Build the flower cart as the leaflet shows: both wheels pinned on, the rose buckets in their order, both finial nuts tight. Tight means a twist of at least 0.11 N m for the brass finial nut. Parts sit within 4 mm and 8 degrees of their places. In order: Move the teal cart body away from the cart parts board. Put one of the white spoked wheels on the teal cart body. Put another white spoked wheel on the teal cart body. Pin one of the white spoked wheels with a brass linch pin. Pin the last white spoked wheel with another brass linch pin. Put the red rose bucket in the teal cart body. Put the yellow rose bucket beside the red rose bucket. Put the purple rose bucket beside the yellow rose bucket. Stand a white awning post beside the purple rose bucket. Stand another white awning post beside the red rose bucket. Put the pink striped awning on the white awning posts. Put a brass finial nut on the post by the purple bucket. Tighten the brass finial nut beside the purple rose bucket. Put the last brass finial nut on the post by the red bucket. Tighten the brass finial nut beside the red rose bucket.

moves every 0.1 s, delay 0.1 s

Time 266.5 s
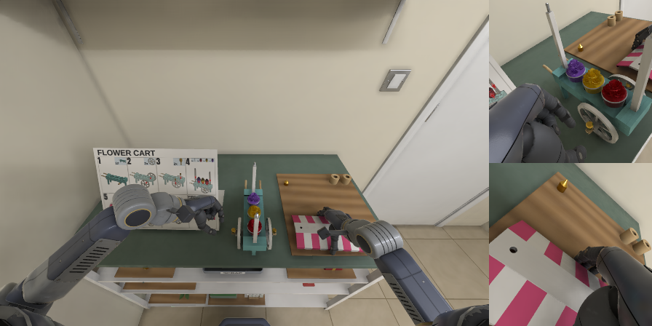C541 R572647325501600503503497600096t515478618i521614619m504613622r487612619l472603603e601617227 L479617315536591482456500410014t515474624i515432626m507456574r490460566l478460559e389606263 E500541

Rt499512504i500494502
Ri500491503m500494502l500499501
Rt498510503i500490504m500493502
hold
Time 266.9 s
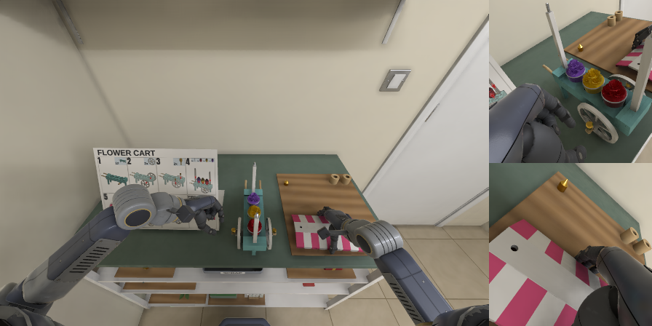C541 R572647325500600502503498600096t516482619i521614619m504614621r487613619l472606601e601617227 L479617315536591482456500410014t515474624i515432626m507456574r490460566l478460559e389606263 E500541

hold
R500498499
R500497499
R500495499
R500493499
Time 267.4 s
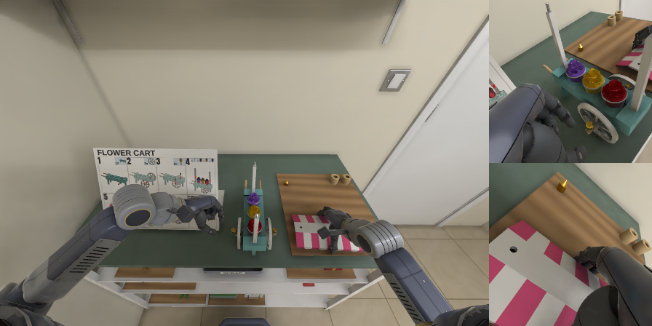C541 R572647325500600502504498600096t516481619i521613620m504613621r487613619l472605602e601617228 L479617315536591482456500410014t515474624i515432626m507456574r490460566l478460559e389606263 E500541

R500492499t497511503r501496501
R500491499
R499488499
R499485499
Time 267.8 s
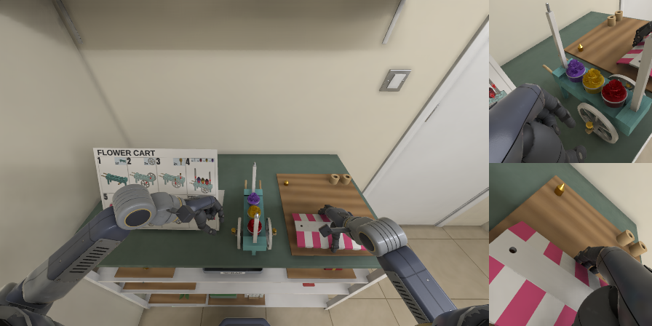C541 R572644325500600502504498600096t515481619i521613620m504613621r487613619l472605602e602616229 L479617315536591482456500410014t515474624i515432626m507456574r490460566l478460559e389606263 E500541

R499483499
R500484499
R500490499
hold
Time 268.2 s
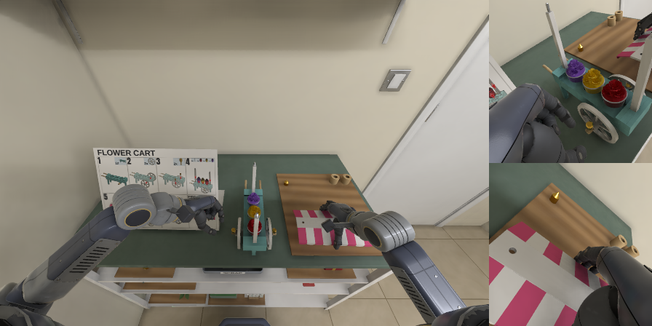C541 R572638325501600502504498600096t515481619i521613620m504613621r488613619l472605602e604615232 L479617315536591482456500410014t515474624i515432626m507456574r490460566l478460559e389606263 E500541

R500499499
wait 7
Rm501494502r500497501
hold
hold
hold
hold
hold
R499493499500498501500 L499499499499499498500
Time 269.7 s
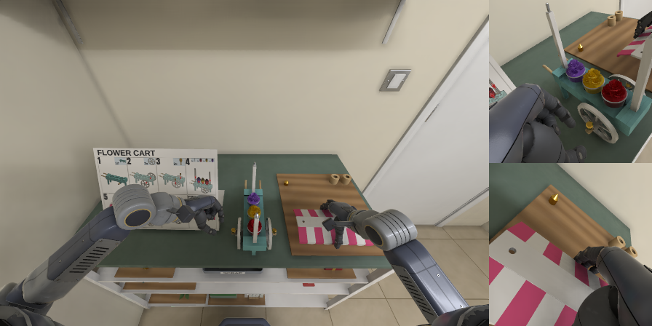C541 R572636325500600502503498600096t515481619i521613620m504613622r487613619l472605602e604615232 L479617315536591482456500410014t515474624i515432626m507456574r490460566l478460559e389606263 E500541

R499487499500496501500t499510503 L498499498498498495500
R499482499500493501500 L497499498497496493500
R499478499500492501500e514486507 L496499499497495492500
R498477499500491501500 L496498498496495491500
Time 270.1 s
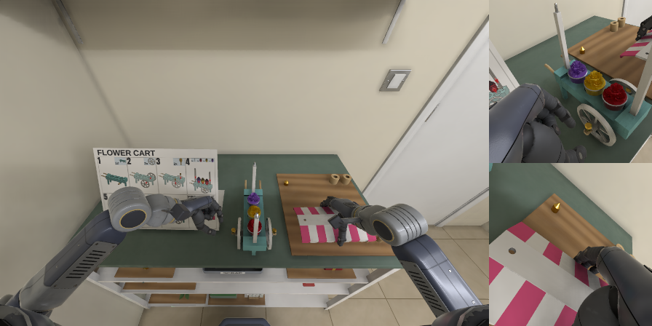C541 R572630325499600502496498600096t515481619i521613620m504613622r487613619l472605602e607612234 L478617315544588481460500408014t515474624i515432626m507456574r490460566l478460559e390608259 E500541

R497477499500490501500 L496498498496495490500
R496478499500490501500 L496499498496495490500
R496480499500491501500 L496499498496494490500
R496481500500491500500 L496499498497494490500e508511479
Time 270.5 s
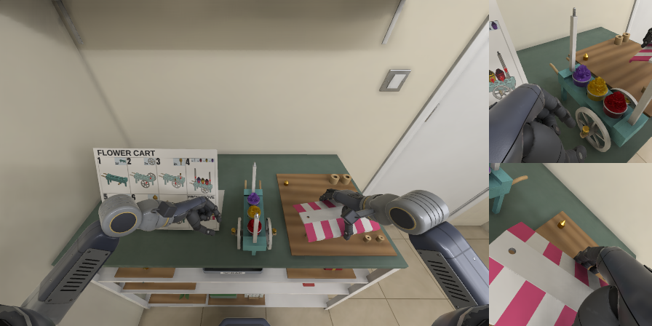C541 R570621325497600502481498598096t515481619i521613620m504613622r487613619l472605602e612606238 L477616314558579480468500405014t515474624i515432626m507456574r490460566l478460559e393614249 E500541

R495482500500490500500 L497499498497495490500
R495482500500490500500 L498499497497496489500
R496483500500491500500 L498499497498495489500
R496484500500491501500t500510503i499490504m500495501e507486509 L498499497498495490500
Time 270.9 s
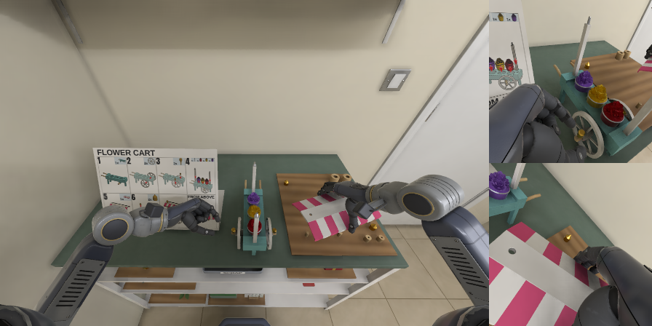C541 R568612325497600501467498594096t515481619i521613620m504613622r487613619l472605602e616600243 L477615314572567481475500403014t515474624i515432626m507456574r490460566l478460559e397619240 E500541

R496484499500490501500 L498500497498496490500
R495485499500490500500 L498500498498495489500
R495486499500490500500 L499499498498495489500e514505480
R495487500500490500500 L500499497499495489500e498494481
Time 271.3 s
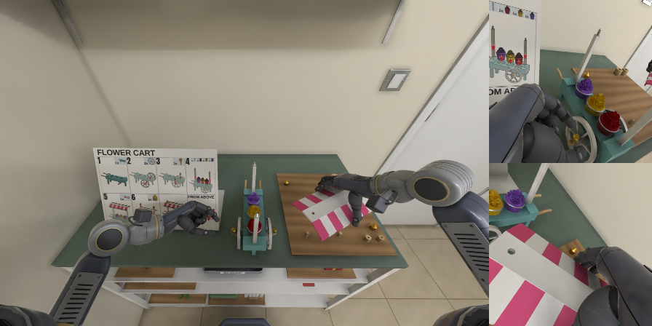C541 R566606325496600501453498588096t515480619i521613620m504613622r487613619l472605602e619595247 L476614314583553486483500401014t515474624i515432626m507456574r490460566l478460559e405623230 E500541

R495487501500490500500 L500500497499495489500e472474482
R495488500500490500500 L499501497499495489500e459461487
R495490499501491500500 L498501497498495489500e465462491
R495493499501492500500 L499501497499495490500e477472494
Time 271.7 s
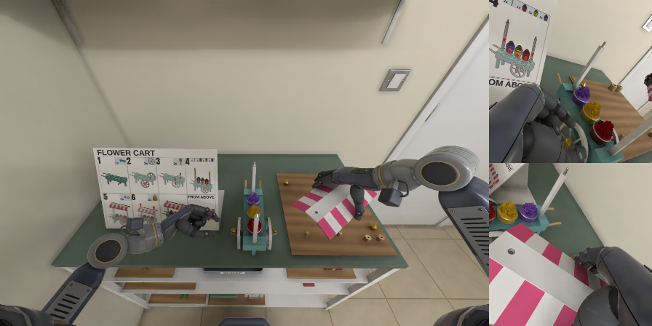C541 R564601326496600500440498580096t515481619i521613620m504613622r487613619l472605602e620591251 L477614313592539491490501400014t515474624i515432626m507456574r490460566l478460559e396614223 E500541

R496494499500492500500 L500500498500495492500e485480496
R496496499500494500500 L500500498500496493500e491487498
R497498500500496500500 L500500499499497495500e495492499
L499501499e498496500
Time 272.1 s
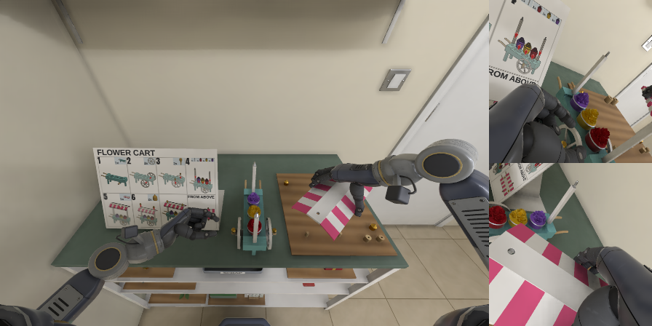C541 R562599326496600500432497573096t515481619i521613620m504613622r487613619l472605602e620590254 L477614313596527497497500400014t515474624i515432626m507456574r490460566l478460559e388604220 E500541

L500500499500500499500
hold
hold
R499495499500497500500
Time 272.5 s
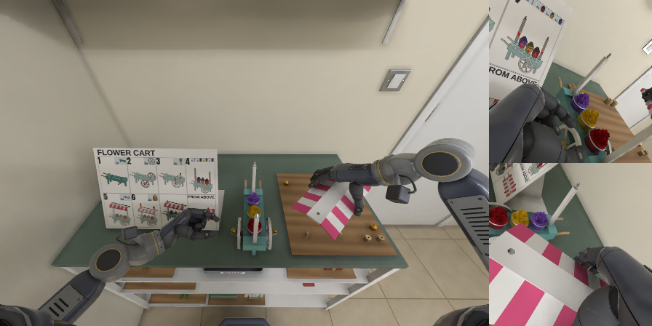C541 R562599326496600500431497572096t515481619i521613620m504613622r487613619l472605602e620590255 L477614313597526498498500400014t515474624i515432626m507456574r490460566l478460559e388603220 E500541

R497490500500493500500t498510503
R494487501500490500500
R492486501499489500500
R490485501499488500500
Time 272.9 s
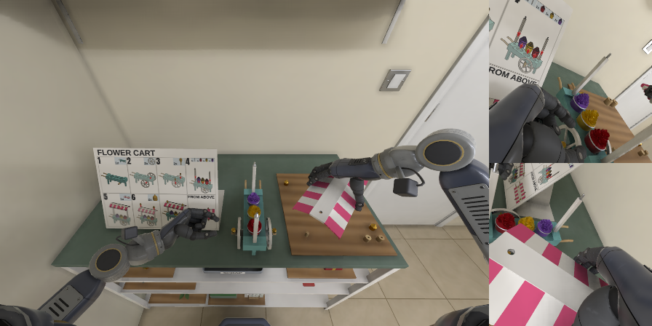C541 R560595326496600499423498564096t515480619i521613620m504613622r487613619l472605602e620587258 L477614313597526498498500400014t515474624i515432626m507456574r490460566l478460559e388603220 E500541

R487485501500487500500
R484486502500487501500
R483487502499488501500
R482489501499488500500e495488521
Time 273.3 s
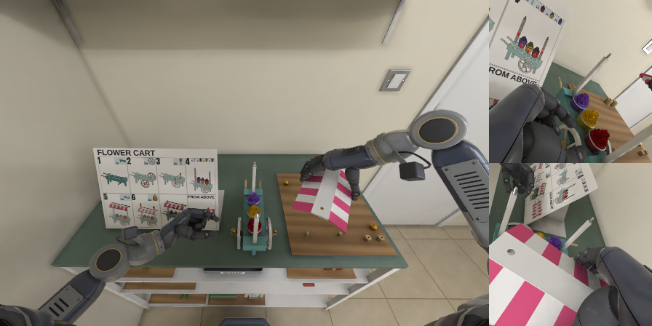C541 R554588327496600498412497548096t515480619i521613620m504613622r487613619l472605602e619583267 L477614313597526498498500400014t515474624i515432626m507456574r490460566l478460559e388603220 E500541

R481490501500488500500
R479493501500489501500
R478495501500489501500
R476496500500489500500
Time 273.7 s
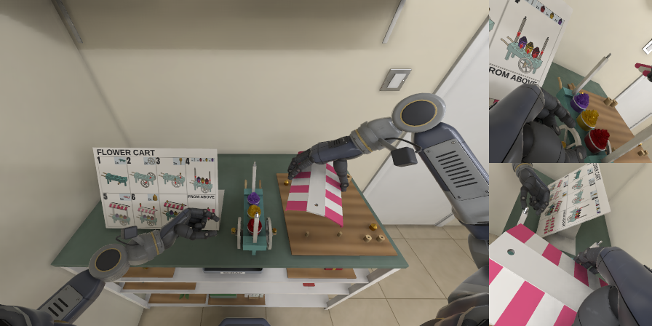C541 R546585328496600496405497531096t515480619i521613620m504613622r487613619l472605602e616578277 L477614313597526498498500400014t515474624i515432626m507456574r490460566l478460559e388603220 E500541

R473496500500489500500e487492522
R468497500500488500500
R465498501500488500500
R463499501500489500500e479493526
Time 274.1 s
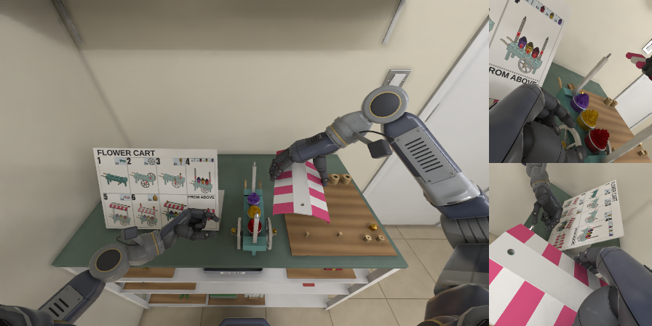C541 R533584329497600495401498513096t515480619i521613620m504613622r487613619l472605602e610576287 L477614313597526498497500400014t515474624i515432626m507456574r490460566l478460559e388603220 E500541

R464499501501490501500
R467499500501493501500
R470499500500496500500
R473500500e484493514
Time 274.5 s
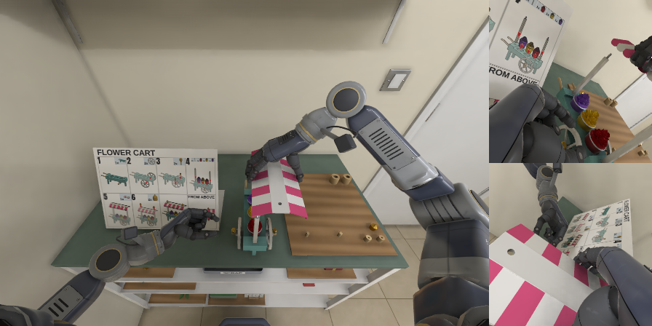C541 R517583329497600495400497500096t515480619i521613620m504613622r487613619l472605602e600573298 L477614312597526498498500400014t515474624i515432626m507456574r490460566l478460559e388603220 E500541

R476501500
R482501500
R489502500
R495504500
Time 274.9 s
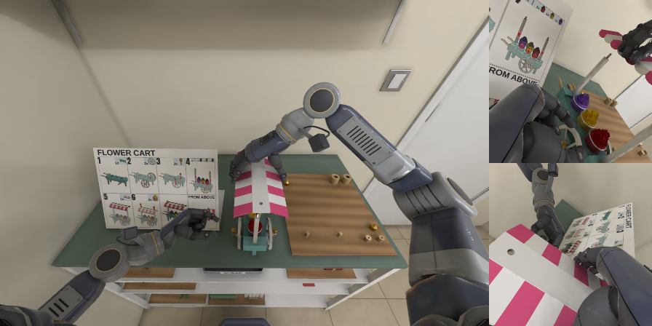C541 R508584330498600495400498500096t515480619i521613620m504613622r487613619l472605602e594571303 L477614312597526498497500400014t515474624i515432626m507456574r490460566l478460559e388603220 E500541

R499506499
R501508498
R502510498
R502511499
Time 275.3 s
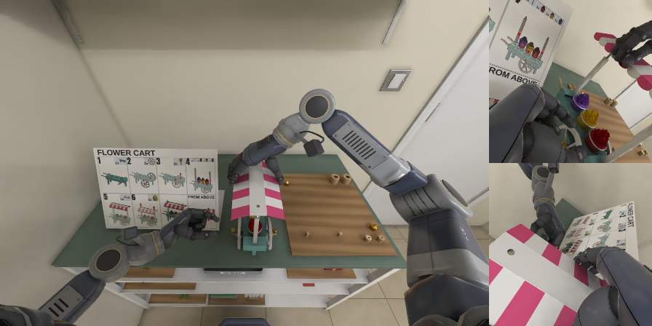C541 R507588330497600495400497500096t515480619i521613620m504613622r487613619l472605602e593573303 L477614312597526498498500400014t515474624i515432626m507456574r490460566l478460559e388604220 E500541

R501510499
R500508499
R501506499e502501498
R501504499
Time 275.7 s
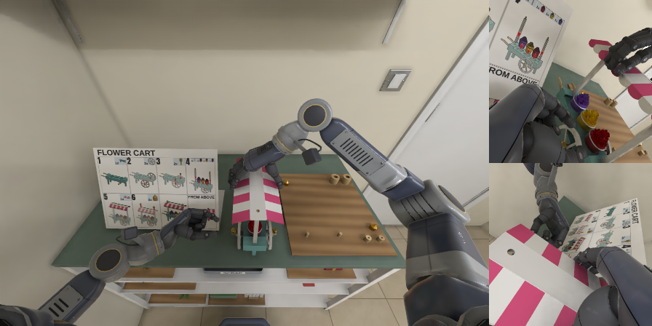C541 R507592330497600495400497500096t515480619i521613620m504613622r487613619l472605602e594576302 L477614312597526498497500400014t515474624i515432626m507456574r490460566l478460559e388604220 E500541

hold
hold
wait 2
R500500500
R500501501
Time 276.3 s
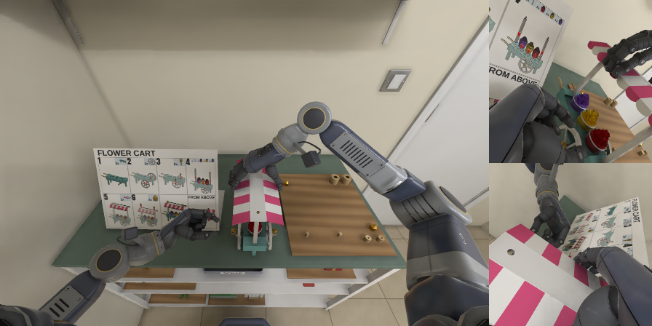C541 R507593330497600495400497500096t515480619i521613620m504613622r487613619l472605602e595576301 L477615313597526498498500400014t515474624i515432626m507456574r490460566l478460559e388604220 E500541

R500502500500501500500
hold
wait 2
R500500500
hold
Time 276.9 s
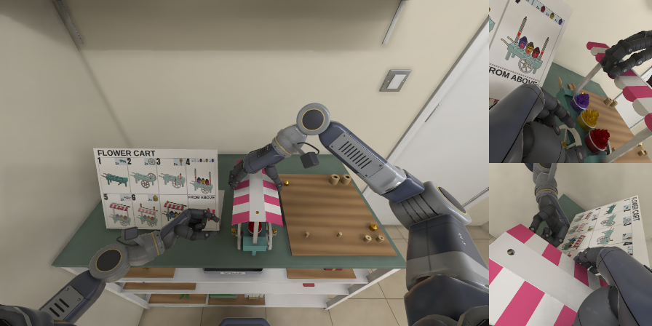C541 R507594331497600495400497501096t515480619i521613620m504613622r487613619l472605602e595577301 L477615312597526498497500400014t515474624i515432626m507456574r490460566l478460559e388604220 E500541

R500501500
R500501499
R500502498
R500502498
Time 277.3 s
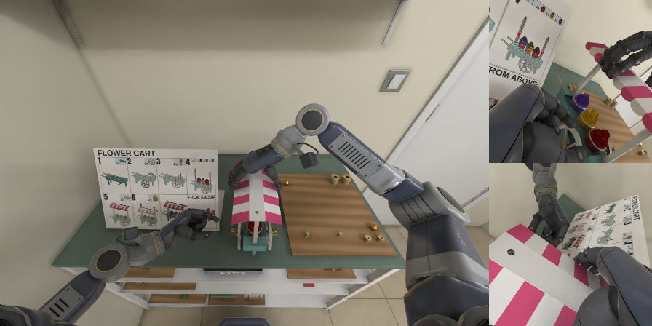C541 R507595331497600495400497501096t515480619i521613620m504613622r487613619l472605602e594577301 L477615312597526498497500400014t515474624i515432626m507456574r490460566l478460559e388604220 E500541

hold
R501501499
R501502499
R501502499
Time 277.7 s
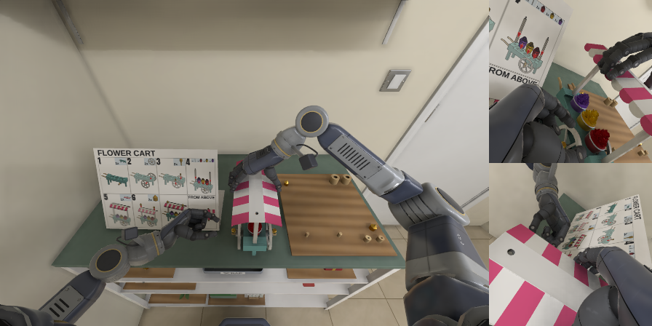C541 R507595331497600495400497501096t515480619i521613620m504613622r487613619l472605602e594578301 L477615312597526498497500400014t515474624i515432626m507456574r490460566l478460559e388604220 E500541

hold
hold
Ri501491503m499496501r501496501
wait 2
R500500499
R500501499
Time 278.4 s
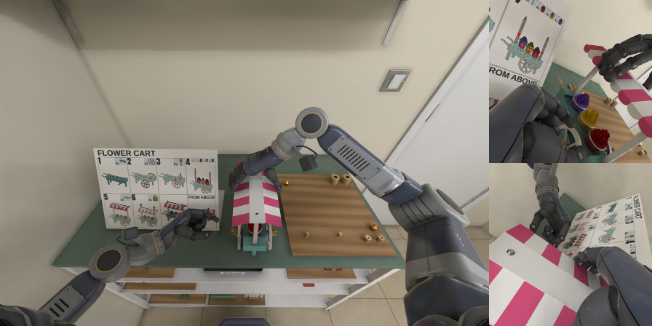C541 R507596331497600495400497501096t515480619i522613620m504613622r488612619l472605602e595578301 L477615312597526498497500400014t515474624i515432626m507456574r490460566l478460559e388604220 E500541

R500502499
R500502499
R501502499
R501502499
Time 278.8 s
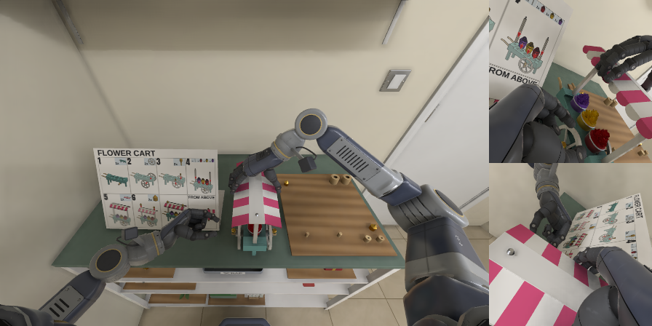C541 R507597331497600495400497501096t515480619i522613620m504613622r488612619l472605602e594579301 L477615312597526498497500400014t515474624i515432626m507456574r490460566l478460559e388604220 E500541

R501502499
R500502498
hold
hold
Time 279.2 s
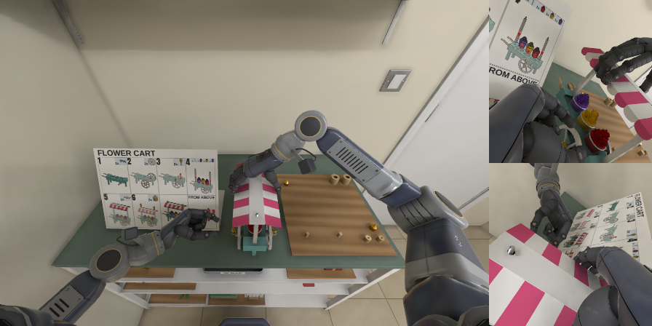C541 R507598331497600495400497501096t515480619i522613620m504613622r488612619l472605602e595580301 L477615312597526498497500400014t515474624i515432626m507456574r490460566l478460559e388604220 E500541

Rt499510502i499491503m501496500r499497501
hold
hold
hold
Rt499506502i500491503m500496501r500497501
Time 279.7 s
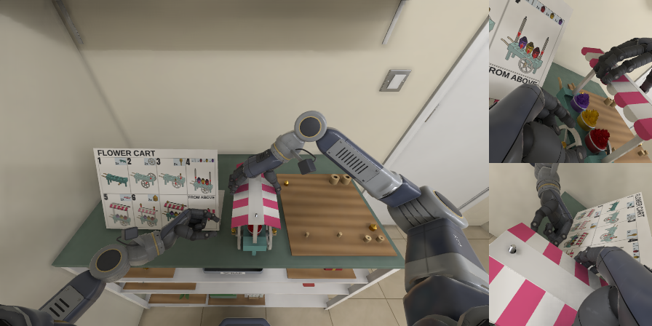C541 R507598331497600495400497501096t515482619i521614620m504614621r487613618l472605602e595580301 L477615313597526498498500400014t515474624i515432626m507456574r490460566l478460559e388604220 E500541

R499499499t500502500i500497501m500499500r500499500
Rt500499500i500501500m500501500r500501500l500501499
Rt500498499i500502499m500502499r500502499l500502498
Rt500497499i500503498m500503498r500503498l500504497
Rt504496497i500504496m500504496r500504497l500505497
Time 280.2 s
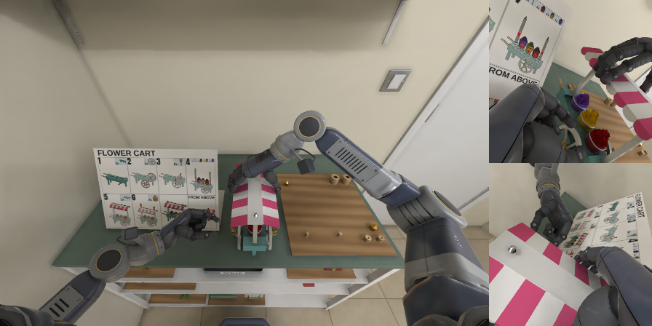C541 R507598331497600495400497501096t516480619i521615619m504615621r487614618l472606601e594580301 L477615313597526498498500400014t515474624i515432626m507456574r490460566l478460559e388604220 E500541

Rt501490494i500510492m500510492r500510492l500511491
Rt498492495i500508494m500508494r501508494l500510492
Rt497495496r500507495
Rt498498498i500501499r500503498l499505495
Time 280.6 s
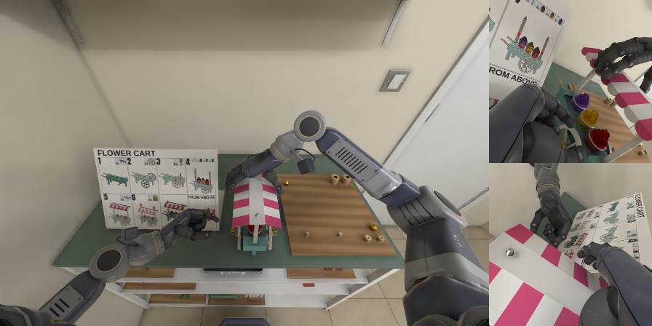C541 R507598331497600495400497501096t517471614i521624612m504624614r487623611l472616593e594580301 L477614312597526498497500400014t515474624i515432626m507456574r490460566l478460559e388604220 E500541

Rl499503497
R501498499t500499499
R501494499
R501490499
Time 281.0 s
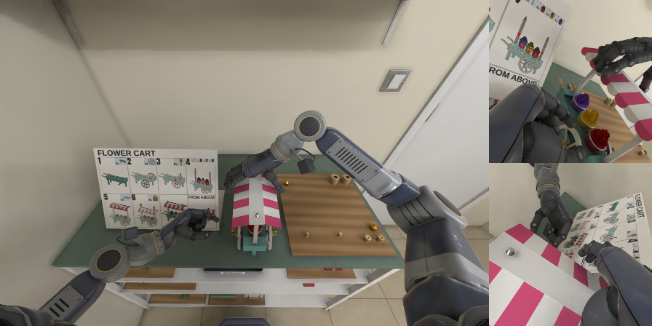C541 R507598331497600495400497501096t515469612i521625611m504625613r487626609l471621588e594580301 L477615312597526498497500400014t515474624i515432626m507456574r490460566l478460559e388604220 E500541

R500488499
R500486500
R501483499501501499500e501486503
R502480499503502498500
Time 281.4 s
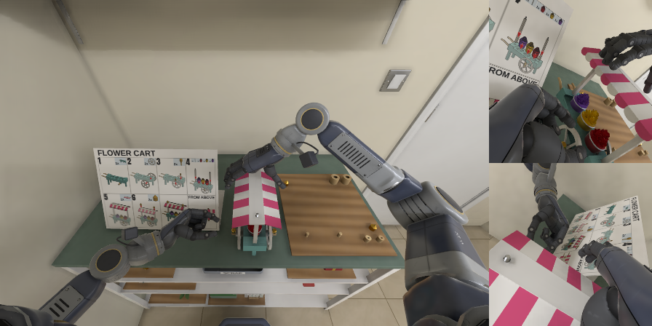C541 R507593331497600495400497501096t515468611i521625611m504625613r487626609l471621588e594577302 L477615313597526498497500400014t515474624i515432626m507456574r490460566l478460559e388604220 E500541

R503477499504503498500
R502479498503503499500
R501488498502502499500
hold
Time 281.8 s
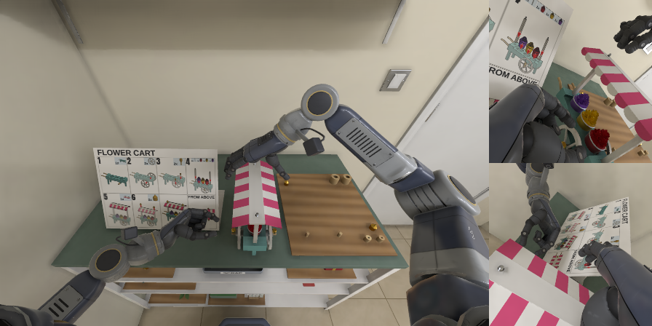C541 R508584331500600500400500504096t515468611i521625611m504625613r487626609l471621588e594569303 L477614312597526498497500400014t515474624i515432626m507456574r490460566l478460559e388603220 E500541

hold
hold
Rt500501501i500498502r500499500
Rt500505505i501494506m501497503r500489505l500497503
Rt501511508i502488509m502490507r500449505l501476515
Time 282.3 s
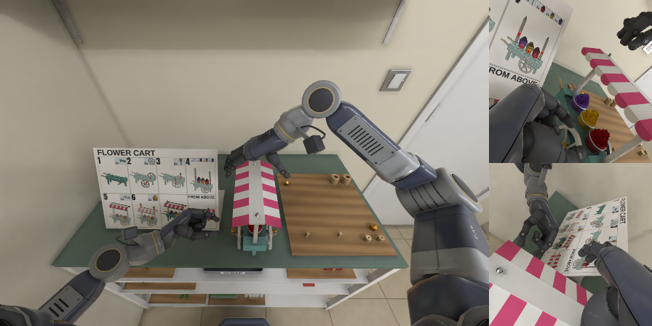C541 R508583331500600500400500505096t515469612i521624612m504625613r487625609l471621588e594568303 L477614313597526498497500400014t515474624i515432626m507456574r490460566l478460559e388604220 E500541

Rt499516509i502487509m502484510r502421477l505436510
Rt502514507i501486508m501485509r502433456l508424479
Ri501491504r503467455l507447457
Rt502504502l503482462
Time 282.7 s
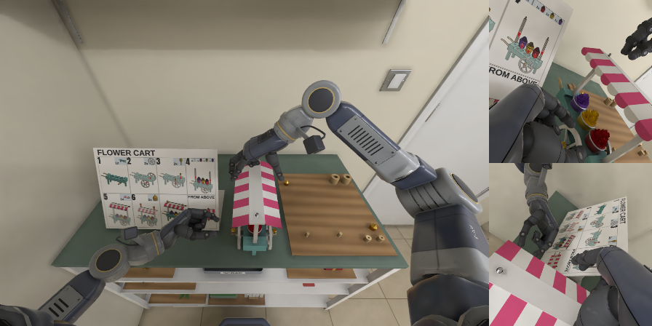C541 R508583331500600500400500505096t516485622i523609623m506609624r489543581l477545588e594568303 L477614313597526498497500400014t515474624i515432626m507456574r490460566l478460559e388604220 E500541

Rt499502501l500498486
Ri500503499r500500498l501500498
R501499500t498503501i500500499m500497500r500500498l501500498
R508500504500501500500t499511501i500491500m500488500
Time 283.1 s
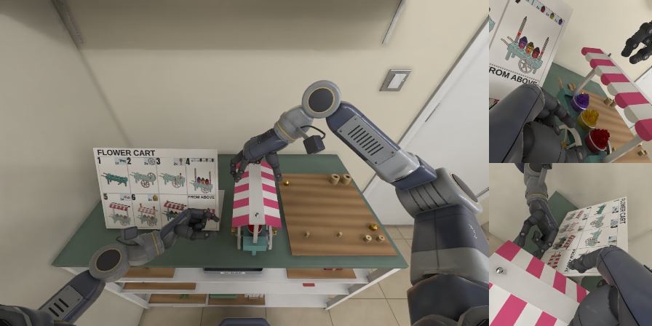C541 R508583331500600500400500505096t516488623i524602626m506607625r490540567l478538563e594568303 L477614313597526498497500400014t515474624i515432626m507456574r490460566l478460559e388604220 E500541

R516500509500503500500t499511501i500490500m500487500r500500499
R525500516500506501500t500512500m500488500e512501491
R532501520500507500500t500511500i500492499m501488500
R535502524500508500500t500512500i500489500m501488500
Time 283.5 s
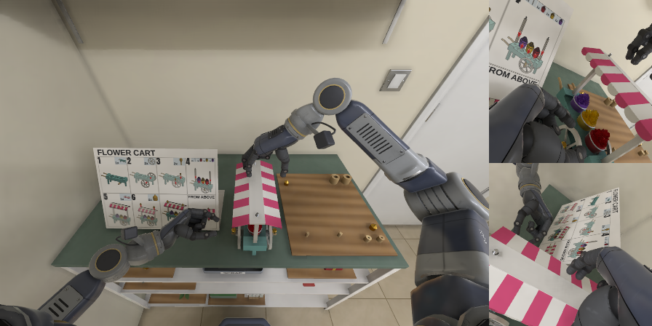C541 R516583337500600500401500511075t515501624i523592626m506592625r490540566l479539560e598569301 L477614313597526498498500400014t515474624i515432626m507456574r490460566l478460559e388603220 E500541

R534502526500509500500t500514500i500489500m500488500
R532502527500509500500t500512500i500489500m500488500e508499493
R528502527500508500500t500499500i500500499m500499500
R524503527501508500500t500504500i500497500m500498500r500500499l500500499
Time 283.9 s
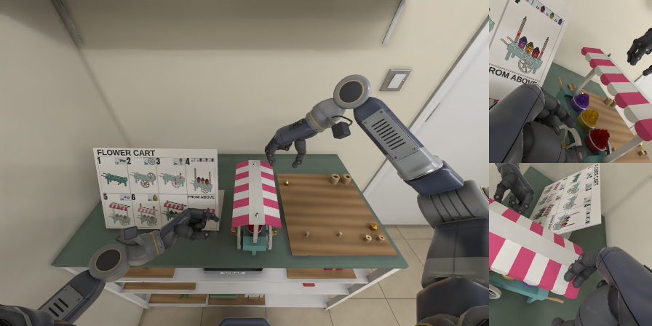C541 R531584349499600500403500524045t515516624i523578626m506577625r490540566l479539560e602570297 L477614312597526498498500400014t515474624i515432626m507456574r490460566l478460559e388603220 E500541

R520504526501509500500t500503500i500496500m500497500r500500501
R518510526500509499500t500504500i500495500r500500501
R517517527500509499500t500501500i500499500m500499500r500500501e499502500
R515525527501510500500t500507499i500497499m500498499r500500499
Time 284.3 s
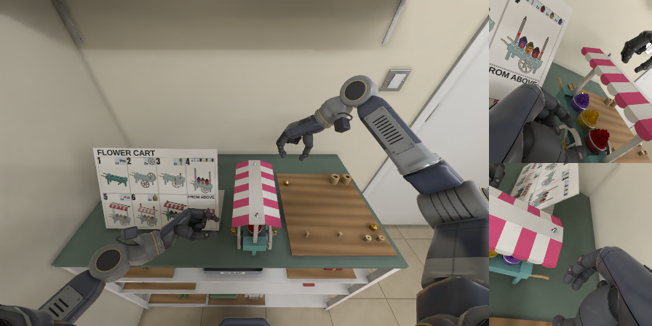C541 R539588361500600499407500537041t515518625i523575625m506574625r490540566l479539559e602570297 L477614312597526498498500400014t515474624i515432626m507456574r490460566l478460559e388604220 E500541

R515533526501510500500t500501500i500499500m500499500r500500499
R513537524500509500500t500506499i500497500m500496500r500500499l500500499
R511537523501508500500t500499501i500500501m500500501r500500501l500500501e495514501
R506533518501506500500t500499500l500500501
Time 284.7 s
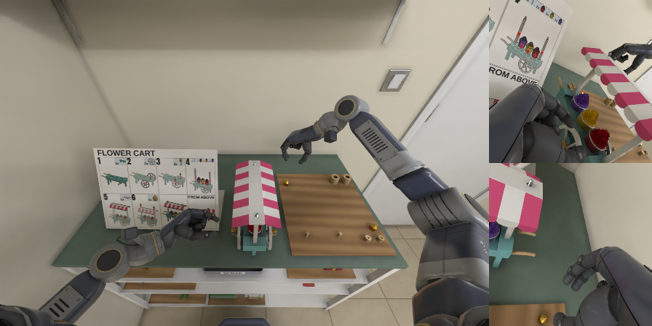C541 R546603373499600499413500550035t515523624i523573625m506572625r490540566l478539559e601576297 L477614312597526498498500400014t515474624i515432626m507456574r490460566l478460559e388604220 E500541

R503529513501505500500
R502526509
R501524508501502500500r500500499
R500522507500503500500
